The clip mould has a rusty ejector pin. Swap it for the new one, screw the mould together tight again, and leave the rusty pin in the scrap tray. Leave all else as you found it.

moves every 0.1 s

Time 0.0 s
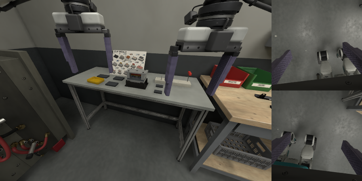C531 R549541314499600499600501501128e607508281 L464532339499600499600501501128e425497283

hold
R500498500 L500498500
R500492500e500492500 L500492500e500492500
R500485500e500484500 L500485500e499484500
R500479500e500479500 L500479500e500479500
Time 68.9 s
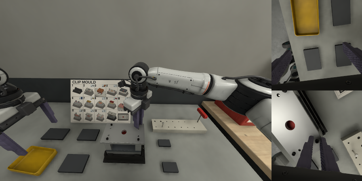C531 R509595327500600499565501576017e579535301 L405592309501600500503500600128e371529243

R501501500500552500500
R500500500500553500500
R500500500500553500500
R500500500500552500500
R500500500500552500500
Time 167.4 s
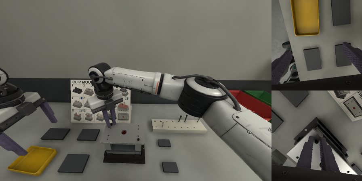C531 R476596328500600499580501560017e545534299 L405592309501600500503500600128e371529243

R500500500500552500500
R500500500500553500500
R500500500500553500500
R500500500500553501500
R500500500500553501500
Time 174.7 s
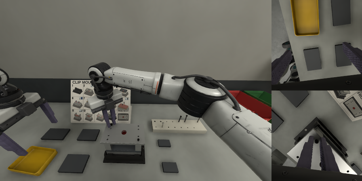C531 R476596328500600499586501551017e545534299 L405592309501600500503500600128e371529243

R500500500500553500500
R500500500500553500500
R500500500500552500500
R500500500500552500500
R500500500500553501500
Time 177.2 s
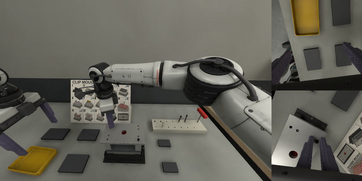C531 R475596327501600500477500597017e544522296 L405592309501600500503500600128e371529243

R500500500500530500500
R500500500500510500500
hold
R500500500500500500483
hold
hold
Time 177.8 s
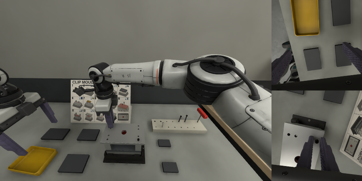C531 R475596328501600500495500600009e544521296 L405592309501600500503500600128e371529243

hold
R500500500500496500500
R500500500500477500500
R500500500500458500500
R500500500500449500500
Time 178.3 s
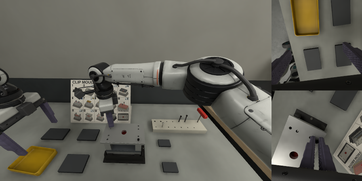C531 R475596327501600500462500593009e544523296 L405592309501600500503500600128e371529243

R500500500500447500500
R500500500500447500500
R500500500500448500500
R500500500500448500500
R500500500500447500500
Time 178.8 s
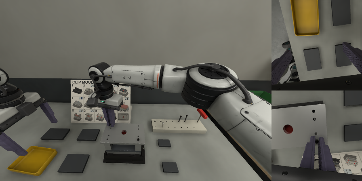C531 R474596326501600501401501517009e545526297 L405592309501600500503500600128e371529243

R500500500500447500500
R500500500500447500500
R500500500500447500500
R500500500500447500500
R499500500500447500500
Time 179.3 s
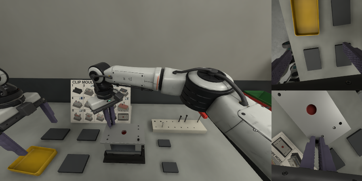C531 R475596326500600501434501425009e545529298 L405592309501600500503500600128e371529243

R499500500500447500500
R499500500500447500500
R499500500500447501500
R499501500500447501500
R499501500500447500500
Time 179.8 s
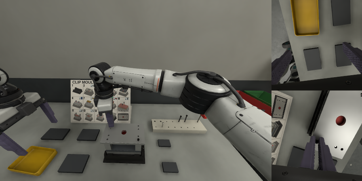C531 R476596326499600501528501404009e545531299 L405592309501600500503500600128e371529243

R499501500500447500500
R499501500500447500500
R499501500500447500500
R499501500500448500500
R499501499500448500500
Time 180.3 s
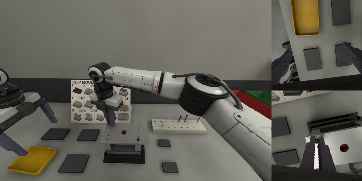C531 R476595327499600499596501473009e545532299 L405592309501600500503500600128e371529243

R500501500500447500500
R500501500500447500500
R500501499500447500500
R501501500500447500500
R500501500500451499500
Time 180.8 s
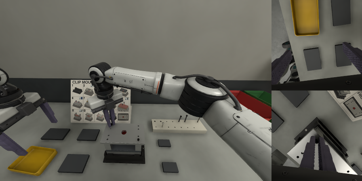C531 R476595328499600499574501568009e546534299 L405592309501600500503500600128e371529243

R500500500500470499500
R500499500500489500500
R500497500
R500496500
R499495500
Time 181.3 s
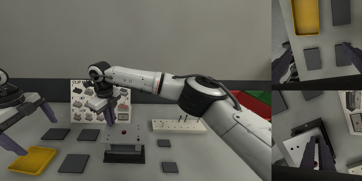C531 R476595328500600499552501585009e545533299 L405592309501600500503500600128e371529243

R499493500
R500485500
R500475500
R500466500
R500461500
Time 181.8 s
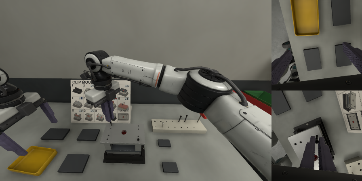C531 R475584328500600499553501585009e544528298 L405592309501600500503500600128e371529243

R500463500
R500470500
R501483501
hold
R500500500
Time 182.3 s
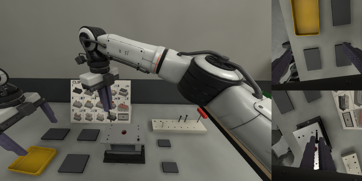C531 R476571328500600499553501585009e541521295 L405592309501600500503500600128e371529243

hold
R502500500500502500500
R513500504500512500500
R527499509500524500500
R540499512500535500500
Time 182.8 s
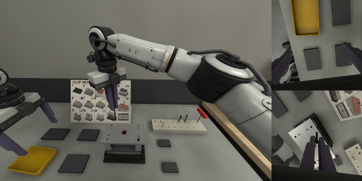C531 R484570330500600499573500569009e547521297 L405592309501600500503500600128e371529243

R548499514499543500500
R551500515499546500500
R551501515499546500500
R551501516499546500500
R550499517499547499500e535497496
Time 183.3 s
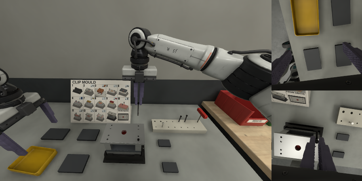C531 R510571337498600499600502497009e572521299 L405592309501600500503500600128e371529243

R550499516500547499500e534495494
R550500516500546499500
R551500516500546500500
R552500517500546500500
R551500517500546500500
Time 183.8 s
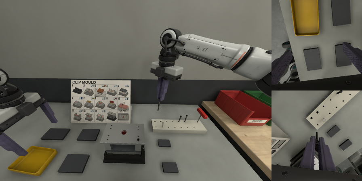C531 R541571346498600500553501415009e590521295 L405592309501600500503500600128e371529243

R551499516500546499500
R552500516500546499500
R551502516500545500500
R543512514500538500500
R532524511500528499500
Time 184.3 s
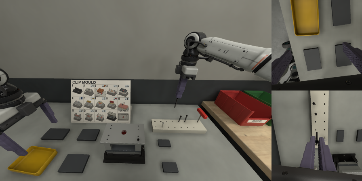C531 R566574354499600500475500403009e600523291 L405592309501600500503500600128e371529243

R517538507500515499500
R505547503e510517498
R500547501
R499541500
R499531499
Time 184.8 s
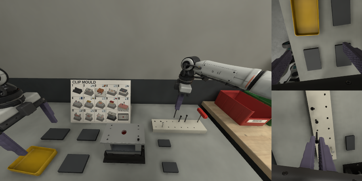C531 R569596355499600500467500405009e605532291 L405592309501600500503500600128e371529243

R498521499
R498510499
hold
hold
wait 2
R501502500
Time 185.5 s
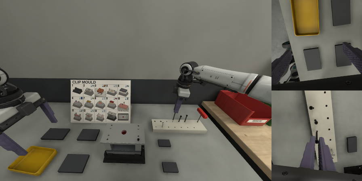C531 R568601355499600501468500405009e605534291 L405592309501600500503500600128e371529243

R501506500
R501507499
R500505499
R500504500
R500504500
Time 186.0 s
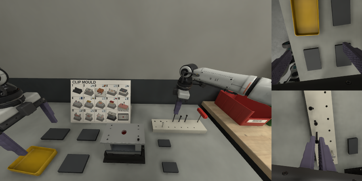C531 R568604355499600501468500405009e606535291 L405592309501600500503500600128e371529243

R500504500
R499503500
R499503500
R500503500
hold
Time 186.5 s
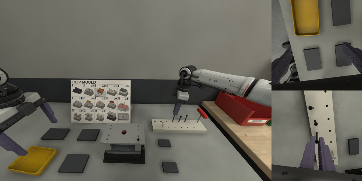C531 R568606355499600501468500405009e606536291 L405592309501600500503500600128e371529243

hold
hold
R500506500
R500512500
R500513501
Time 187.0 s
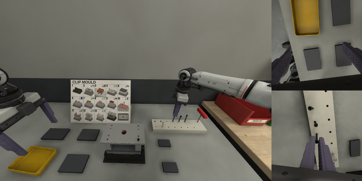C531 R568609355499600500468500405009e606538291 L405592309501600500503500600128e371529243

R499510501501500500515
R499506500501500500511
hold
hold
hold
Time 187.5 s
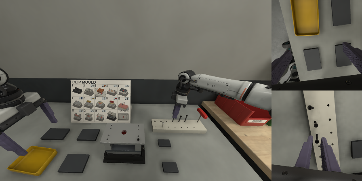C531 R568612355499600501468501405020e606539291 L405592309501600500503500600128e371529243

hold
hold
hold
hold
hold
R500487500
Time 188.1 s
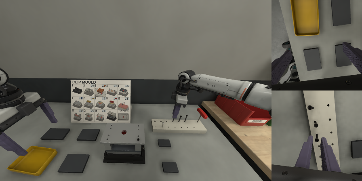C531 R568612355499600501468501405020e606539291 L405592309501600500503500600128e371529243

R497474498500503500505
R486473489500517500500
R474479479499532500500
R466483473499540500500
R462485470500543500497e496485500
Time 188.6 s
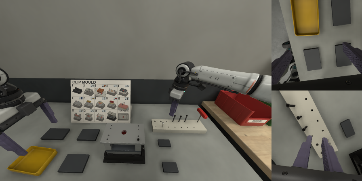C531 R558599347500600501432501427025e606533290 L405592309501600500503500600128e371529243

R462487469500544500500
R463486469499545501500
R462486470499545501500
R461487470499545500500
R461488469499545500500
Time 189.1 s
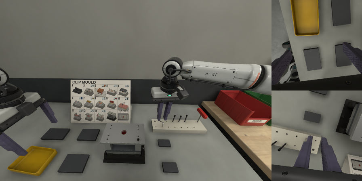C531 R538592333501600502400501494022e601525292 L405592309501600500503500600128e371529243

R462488470500545500500e480482504
R462488470500544501500e478480503
R462488469499544501500e476480502
R463489470499545501500
R466492472500543500500
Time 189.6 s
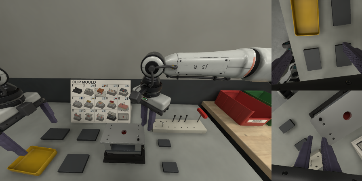C531 R515585315501600501436500577022e588514293 L405592309501600499503500600128e371529243

R475505480499530500500
R486519489499516501500
R495523496499507501500
R499518499
R499509500
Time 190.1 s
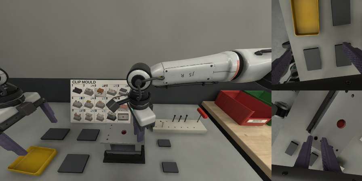C531 R508592309501600500462501593022e581514295 L405591309501600500503500600128e371529243

R500503500
hold
hold
R500505498500504500500
R500510497500507500478
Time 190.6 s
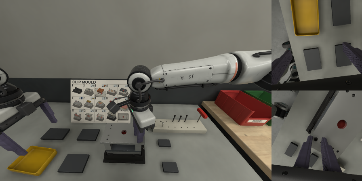C531 R508594309501600499465501593022e581515295 L405591309501600500503500600128e371529243

R500508498500505500500
hold
hold
hold
hold
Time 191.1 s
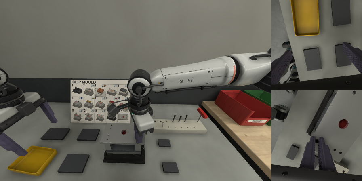C531 R508596308501600499469501595009e581515295 L405591309501600500503500600128e371529243

R500500500501496500500
R500500500501478500500
R500500500500458500500
R500500500500449500500
R500500500500448500500
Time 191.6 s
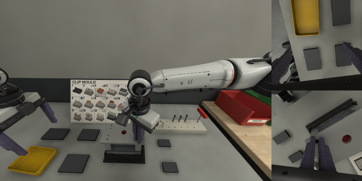C531 R507596308501600501418500558009e582518296 L405591309501600500503500600128e371529243

R500500500500448500500
R499500500500448500500
R500500500500448500500
R500500500500448500500
R500500500500448500500e501504501
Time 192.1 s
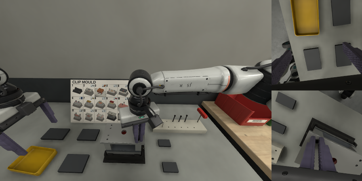C531 R508596307500600501407501463009e583524298 L405591309501600500503500600128e371529243

R500500500500448500500
R500500500500447500500
R500500500500447500500
R500500500500448500500
R500500500500448500500
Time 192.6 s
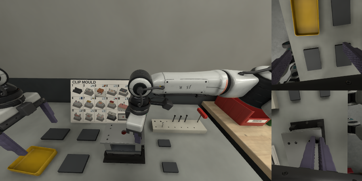C531 R509596307499600501482501402009e583528299 L405592309501600500503500600128e371529243

R500500500500448500500
R500500500500448500500
R500500500500448500500
R500500500500448500500
R500500500500448500500e498503501
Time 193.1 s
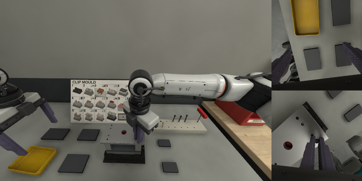C531 R509596307498600500566501424009e583532299 L405592309501600500503500600128e371529243

R500500500500447500500
R500500500500447500500
R500500500500448500500
R500500500501448500500
R500500500501448500500
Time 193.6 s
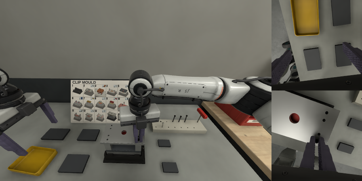C531 R509596308499600499597501525009e583535300 L405592309501600500503500600128e371529243

R500500500500448499500
R500500500500448499500
R499499500500447500500
R499499500500451500515e500500500
R500499500500470500508
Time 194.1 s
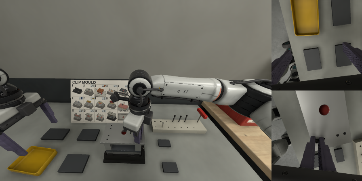C531 R508596309501600499543501590009e583536300 L405592309501600500503500600128e371529243

R500499500500490500500
hold
hold
hold
R500501500
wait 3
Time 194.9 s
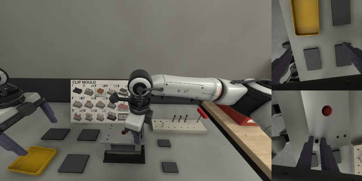C531 R508596309501600499535501594017e583536300 L405592309501600500503500600128e371529243

R500500500500522500500
R500499500500544500500
R500499500500551500500
R500500500500552500500
R500500500500552500500
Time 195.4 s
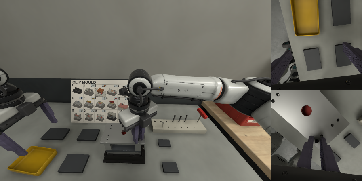C531 R509596308500600499588500547017e583535300 L405592309501600500503500600128e371529243

R499500500500552500500
R499500500500552501500e501494499
R500500500500552501500
R501500500500552500500
R500501500500552500500
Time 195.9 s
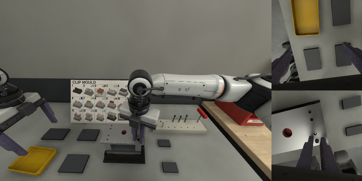C531 R509596308499600500592501461017e583532300 L405592309501600500503500600128e371529243

R500501500500552500500
R501500500500552500500e502491498
R500500500500552500500
R500500501500552501500
R500500500500552501500
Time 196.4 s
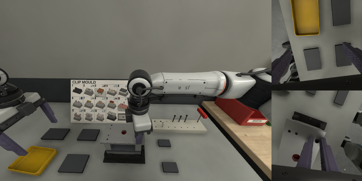C531 R509596307499600501507501400017e583529299 L405592309501600500503500600128e371529243

R500500500500552500500
R500500500500552500500
R500500500500552500500
R500500500500552500500e500491498
R500500500500552500500
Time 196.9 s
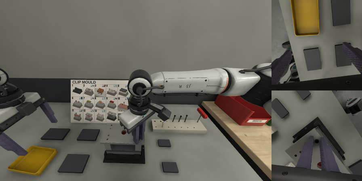C531 R508596307500600501420501440017e583525298 L405592309501600500503500600128e371529243

R500500500500552500500
R501500500500552500500
R500499500500552500500
R500500499500552500500
R500500500500552500500e498489497
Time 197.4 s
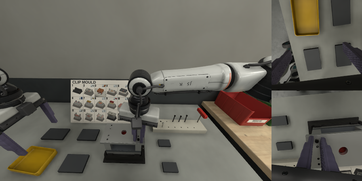C531 R508596308501600501406501535017e582521297 L405592309501600500503500600128e371529243

R500500500500552500500
R500500500500552500500
R500501500500549500500
R500500500500530500500
R500500500500510500500
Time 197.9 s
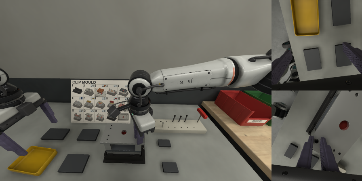C531 R508596309501600500465500594017e582516296 L405592309501600500503500600128e371529243

hold
R500500500500500500483
hold
hold
hold
